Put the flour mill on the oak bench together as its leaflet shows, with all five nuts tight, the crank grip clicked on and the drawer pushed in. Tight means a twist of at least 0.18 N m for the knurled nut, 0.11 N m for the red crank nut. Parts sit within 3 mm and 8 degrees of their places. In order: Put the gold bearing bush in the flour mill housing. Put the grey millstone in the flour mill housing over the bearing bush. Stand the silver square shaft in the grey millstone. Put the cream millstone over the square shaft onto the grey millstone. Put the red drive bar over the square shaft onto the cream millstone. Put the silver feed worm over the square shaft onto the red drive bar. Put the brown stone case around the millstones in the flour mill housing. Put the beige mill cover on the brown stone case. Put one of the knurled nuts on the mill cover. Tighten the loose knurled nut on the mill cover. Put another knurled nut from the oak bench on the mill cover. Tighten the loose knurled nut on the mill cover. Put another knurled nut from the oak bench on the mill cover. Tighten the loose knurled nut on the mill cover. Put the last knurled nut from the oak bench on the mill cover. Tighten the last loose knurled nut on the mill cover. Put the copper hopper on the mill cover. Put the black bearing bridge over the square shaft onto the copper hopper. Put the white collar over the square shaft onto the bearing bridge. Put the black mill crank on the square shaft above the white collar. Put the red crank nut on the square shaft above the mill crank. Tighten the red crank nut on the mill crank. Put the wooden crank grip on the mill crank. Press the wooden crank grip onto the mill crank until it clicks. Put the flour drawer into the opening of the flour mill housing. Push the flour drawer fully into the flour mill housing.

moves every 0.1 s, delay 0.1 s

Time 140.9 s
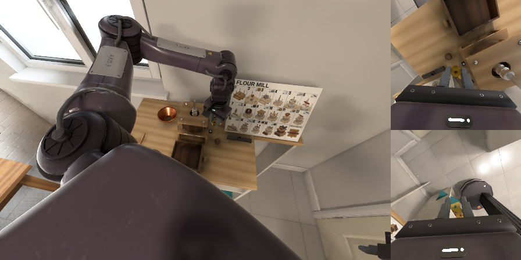C556 R617629236500600500446500416026e611541165 L522635355501600500425500566024e454543351 E543556

L472494509500498501500e480493495
L481506506e489500498
L491511504e496502500
L497509501
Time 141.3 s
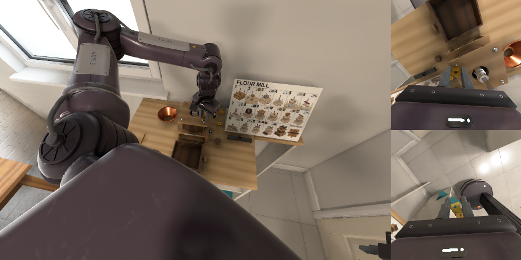C556 R617629236500600500446500416026e612541166 L511635359500600500423500564024e443540348 E543556

L500504499
hold
hold
hold
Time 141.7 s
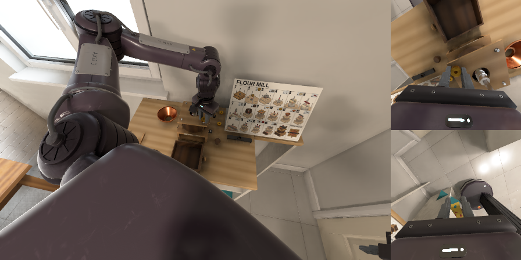C556 R616629236500600500446500416026e611541165 L511636359500600500423500564024e443540348 E543556

hold
hold
hold
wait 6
L500502499
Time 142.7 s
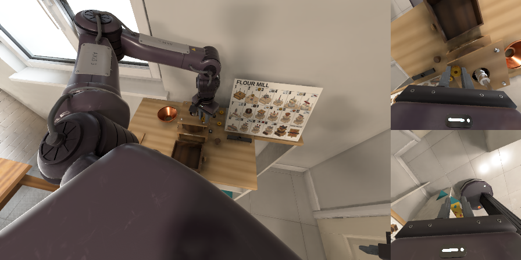C556 R617629236500600500446500416026e611541165 L511636359500600500423500564024e443540348 E543556

L500504500
L500505500
L499505500
L499505499
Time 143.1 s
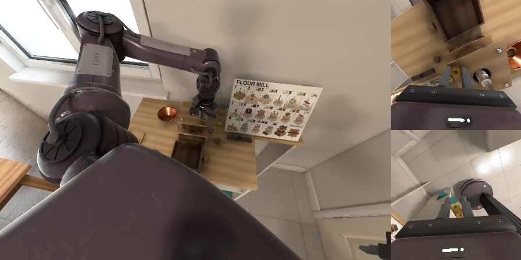C556 R617629236500600500446500416026e611541165 L511638359500600500423500564024e444541349 E543556

L499504499
hold
hold
hold
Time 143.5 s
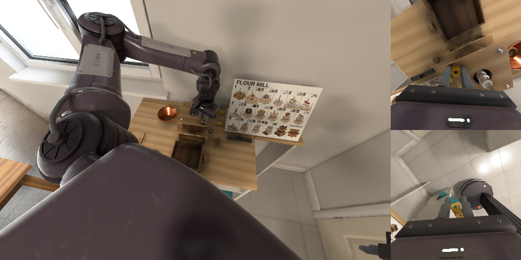C556 R617629236500600500446500416026e612541166 L512639360500600500423500564024e444541349 E543556

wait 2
L499501499500522500500
L499501499500545500500
L499501499500552500500e505493500
L499501499500552500500
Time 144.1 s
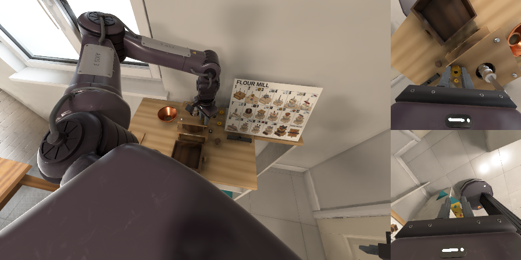C556 R617629236500600500446500416026e612541166 L512639360500600500448500585024e444541349 E543556

L499501499500553500500
L499501499500553500500e505494501
L499501499500552500500
L499501499500552500500e502502501
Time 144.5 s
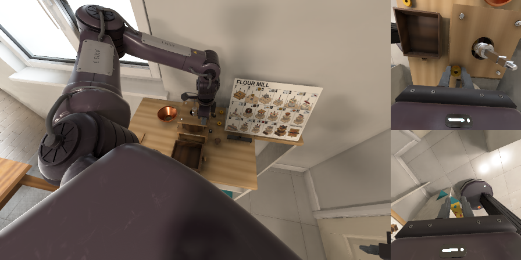C556 R617629236500600500446500416026e612541166 L512639359500600500535500594024e445538349 E543556

L499501499500552500500
R499499500 L499501499500552500500
L499500499500552500500e500501500
L499500499500553500500
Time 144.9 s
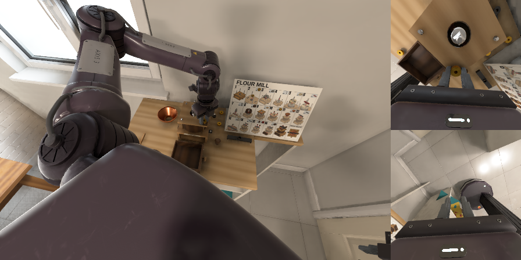C556 R617630236500600500446500416026e612541166 L512639359500600500587500549024e445538349 E543556

L499500499500553500500
L499500499500552500500e501500501
L499500499500552500500
L499500500500552500500
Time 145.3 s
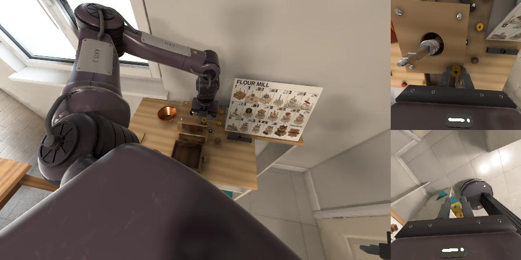C556 R617629236500600500446500416026e612541165 L511639359500600500592500461024e445538349 E543556

L499500500500552500500
L500500500500552499500e502504501
L500500499500552499500
L500500499500552499500
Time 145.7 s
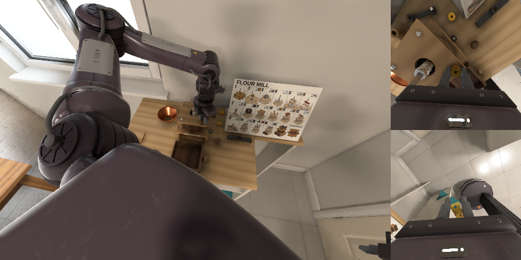C556 R617630236500600500446500416026e612541166 L511639359500600500536500407024e445539349 E543556

L500500499500552500500e502502501
L500500499500552500500
L500499499500552500500
L500499499500552499500
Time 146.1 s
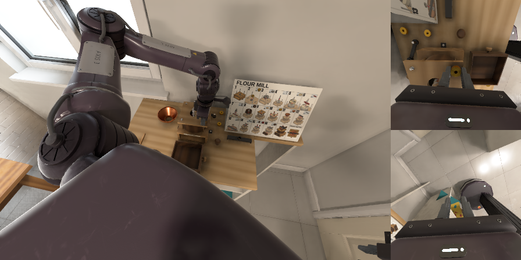C556 R617630236500600500446500416026e612541166 L511640359500600500467500406024e445539349 E543556

L500499499500552499500
L500499499500549500515e506493500
L500499499500533500511
hold
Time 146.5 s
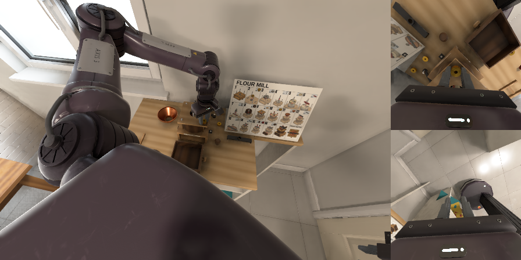C556 R617630236500600500446500416026e612541165 L511639359500600500410500457024e446537349 E543556

L499499499500484500500
L499500499500460500500
L499500499500450500500
L499500499500448500500e502505501
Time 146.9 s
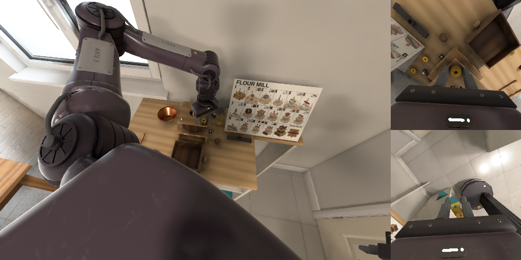C556 R617629236500600500446500416026e611541166 L511639359500600500425500433035e445538349 E543556

L498499500500448500500
L499499499500448500500
L499499499500448500500
L499500500500448500500e502504501
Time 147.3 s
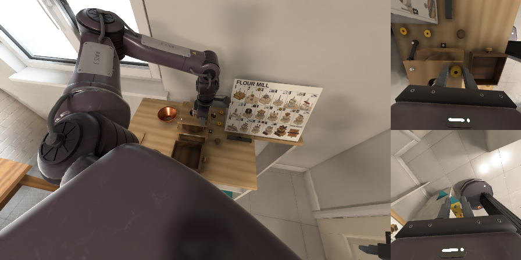C556 R617629236500600500446500416026e611541165 L511639359500600499486500401035e444540349 E543556

L499500500500448500500
L499500499500449500500
L499499499500449500500
L499499499500448500500e501501500
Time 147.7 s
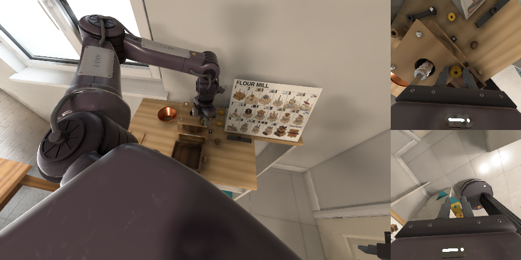C556 R617630236500600500446500416026e612541166 L511640359500600499562499421035e443543349 E543556

L499500499500448500500
L499499499500448500500
L499499499500448500500
L499500500500448501500
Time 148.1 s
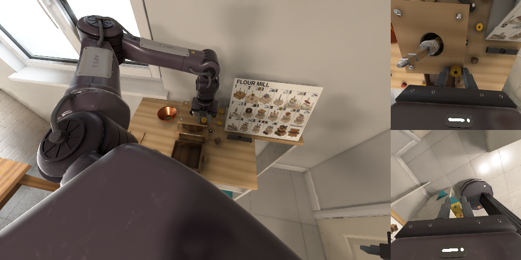C556 R617628236500600500446500416026e611541165 L511638359501600500599499490035e442543349 E543556

L499500500500448501500e503502502
L500499499500449500500
L499499499500449500500
L498500499500448500500
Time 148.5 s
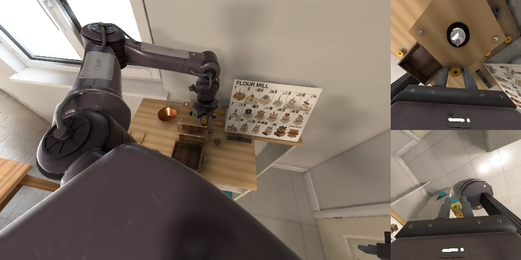C556 R617630236500600500446500416026e612541166 L511640359500600500577500564035e442547349 E543556

L499499499500448500500e501503500
L499500499500448500500
L500499499500448500500
L499499499500449500500e502502500
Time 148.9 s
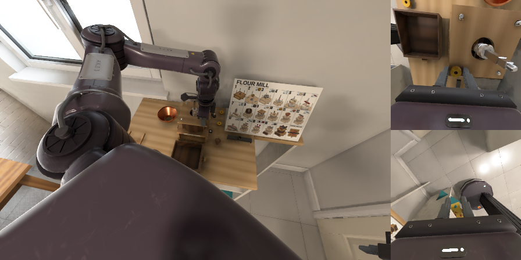C556 R617629236500600500446500416026e612541165 L511639359500600500507500600035e442548349 E543556

L499500499500449500500
L499499499500451500476e502500500
L499499499500466500500
L500499500500484500500
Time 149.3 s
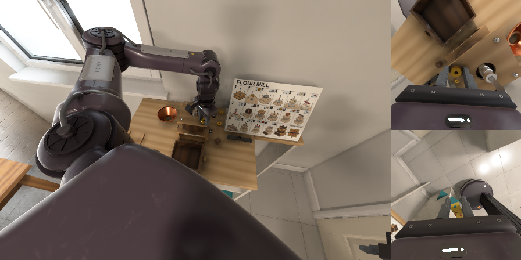C556 R617629236500600500446500416026e611541165 L511638359500600500430500571035e442548349 E543556

L499500499500494500500
hold
hold
hold
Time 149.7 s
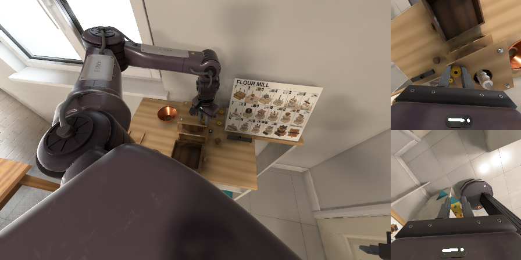C556 R617629236500600500446500416026e611541165 L511638359500600500424500565024e442548349 E543556

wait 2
L499500499500522499500
L499500499500545500500e503495501
L499500499500551500500
L499500499500551500500
